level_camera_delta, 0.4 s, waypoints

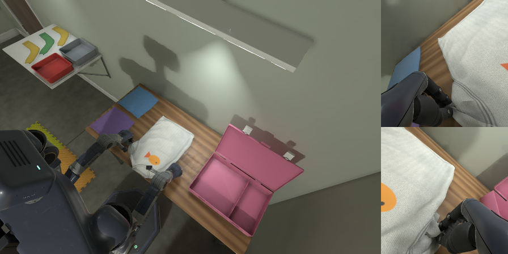R -44 1142 321, 1 100 2, 59 -2 81, 0, tips 15 36 125, 22 50 126, 4 50 126, -12 47 122, -28 49 109. L -332 1142 519, 1 100 2, -52 3 -86, 0, tips 15 -36 125, 21 -51 126, 6 -50 126, -12 -47 121, -28 -49 110. Base. Camera 1161, 5 87 49, 100 -6 0

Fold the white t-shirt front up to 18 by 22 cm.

R506475487500500500500t505537481i496480490m501490494r500500500l500500500 L489475502t505462481i498522490m500510494r500500500l500500500 B500500500
